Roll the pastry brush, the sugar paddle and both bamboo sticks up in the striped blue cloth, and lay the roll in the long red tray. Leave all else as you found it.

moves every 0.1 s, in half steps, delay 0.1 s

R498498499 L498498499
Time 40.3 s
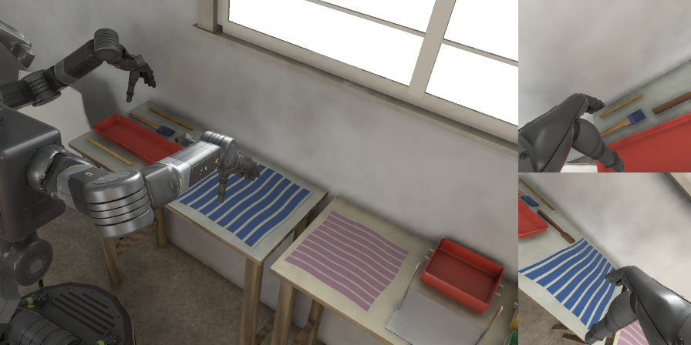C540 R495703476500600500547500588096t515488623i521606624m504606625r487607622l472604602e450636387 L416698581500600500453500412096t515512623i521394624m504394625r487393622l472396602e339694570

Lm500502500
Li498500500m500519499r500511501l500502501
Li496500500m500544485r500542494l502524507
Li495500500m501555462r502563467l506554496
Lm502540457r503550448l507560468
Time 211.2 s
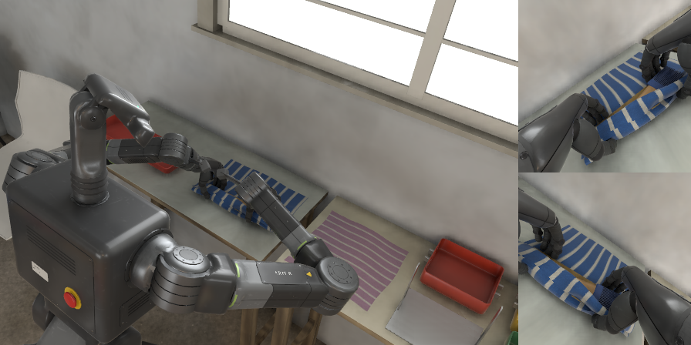C540 R512738489487599509550499586050t515514624i521579625m504579625r488580622l472582609e550701398 L481739510513599491434502425042t515481624i522425626m504425625r487424621l472422609e384715516

Rt500502500i500499500m500500501 Lt500494499
Ri499499500m500501500 Li499506498
Rt500501500 Lt499495500
Rt499498500i499501500m500501500 Lt499500501i499499500
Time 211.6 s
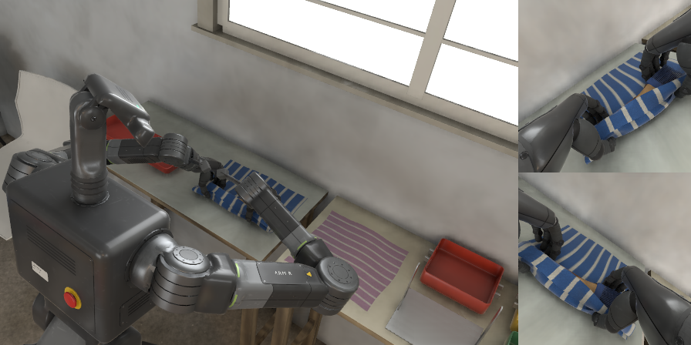C540 R512739489487599509550499586046t516518624i522578626m504578625r488580622l472582609e550701398 L481739510513599490433502425033t515476623i521432624m504425625r487424621l472422609e384715516

Rt499497500m500501500 Lt500502501i500497501
Lt500503501i500496501
Rt500498500 Lt500504500i500496500
Li500496500
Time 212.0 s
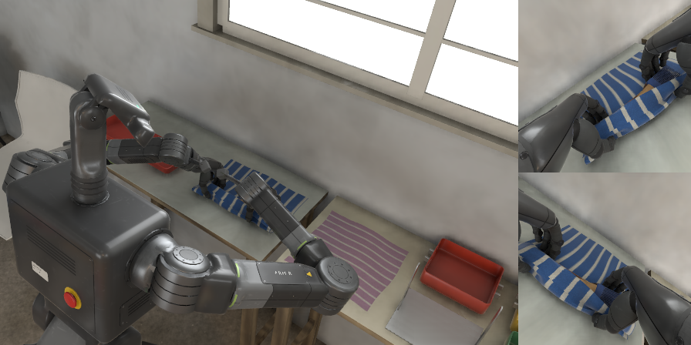C540 R512738489487599509550499586049t515515624i521579626m504580625r488580622l472582609e550701398 L481739510513599490433502425036t515478624i521430625m504425625r487424621l472422609e384715516

Lt500502500
Li500498501
hold
hold
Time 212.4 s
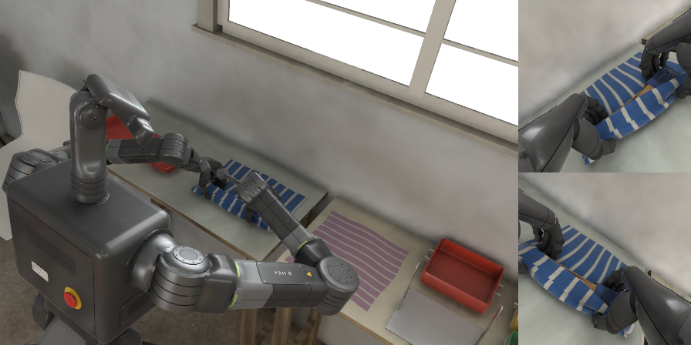C540 R512738489487599509550499586050t515514624i521579626m504580625r488580622l472582609e550701398 L481739510513599490433502425041t514481624i521425625m504425625r487424621l472422609e384715516

hold
Li501501500
hold
hold
hold
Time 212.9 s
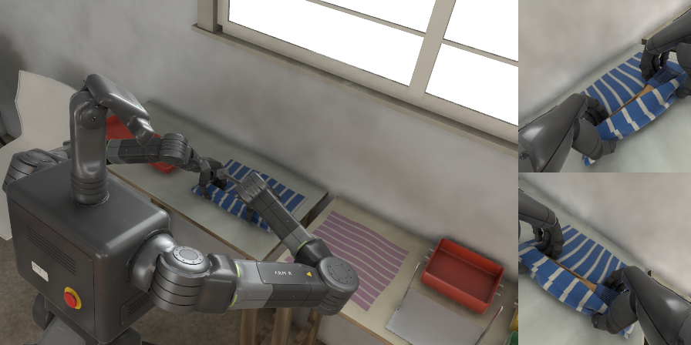C540 R512738489487599509550499586050t515514624i521579626m504580625r488580622l472582609e550701398 L481739510513599490433502425041t514481624i522425626m504425625r487424621l472422609e384715516

hold
hold
Li499501499
hold
hold
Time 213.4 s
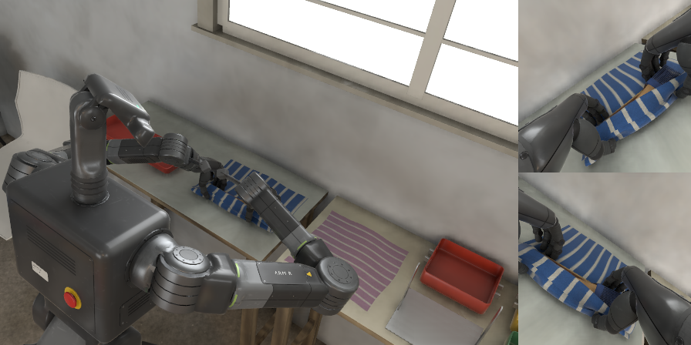C540 R512738489487599509550499586050t515514624i521579626m504580625r488580622l472582609e550701398 L481739510513599490433502425041t514481624i521425625m504425625r487424621l472422609e384715516

hold
R498498499t500496500i500504500m500503500r500503500l500503500 Lt501505500i500496500m500496500r500496500l500496500
Rt500490500i500510500m500509500r500509500l501507500 Lt501510500i500490500m500490500r500491500l500490500
Rt500486500i500514500m500514500r500514500l501510499 Lt500515500i500485500m500486500r500486500l500487499
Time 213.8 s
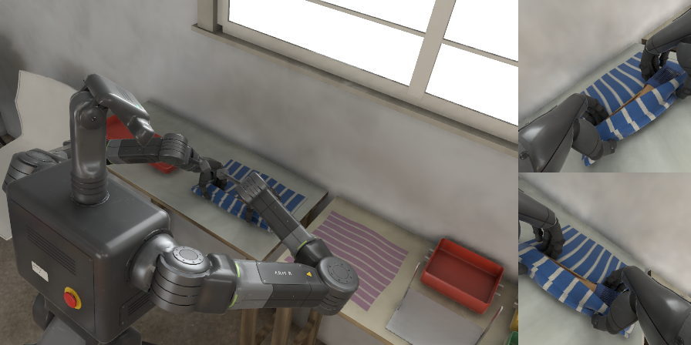C540 R512738489487599509550499586054t515512624i521581626m504581625r488582622l472584609e550701398 L481739510513599490433502425046t515483624i521423625m504422625r487422621l472420609e384715516

Rt500489500 Lm500489500
Rl500506498 Li500494500
Ll500498499
hold
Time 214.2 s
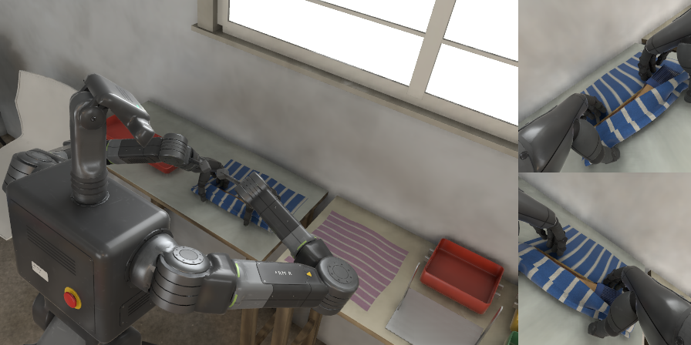C540 R512739489487599509550499586079t515500624i521594626m504594625r488595622l473594607e550701398 L481739510513599490433502425072t515496624i521410625m504410625r487410621l472408608e384715516

hold
Ll501500500
Ll501501501
hold
Ll500501500
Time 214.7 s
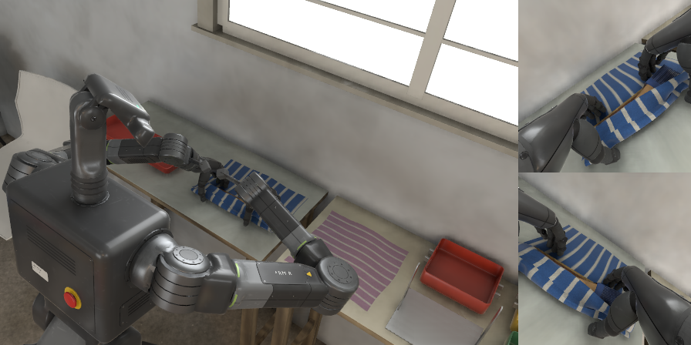C540 R512739489487599509550499586080t515499624i521594626m504594625r488595622l473595607e550701398 L481739510513599490433502425072t515497624i521410625m504410625r487409621l473407608e384715516

Ll500499500
hold
hold
R498488499 L498490499
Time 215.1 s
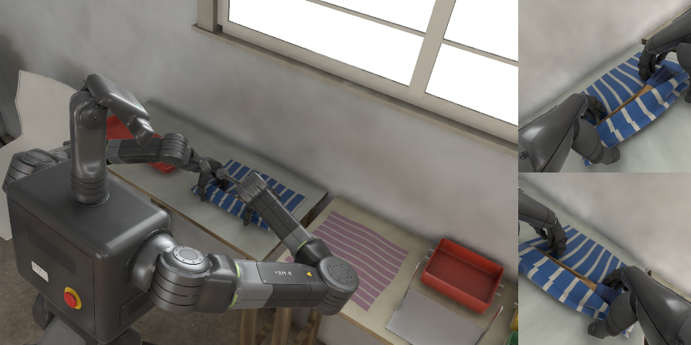C540 R512739489487599509550499586080t515499624i521594626m504594625r488595622l473595607e550701398 L481739510513599490433502425072t515497624i521410625m504410625r487409621l473408608e384715516

R499478497 L498478499502500501500
R499462497 L497462501
R501454494 L496450500501500503500
R504446488 L490444502
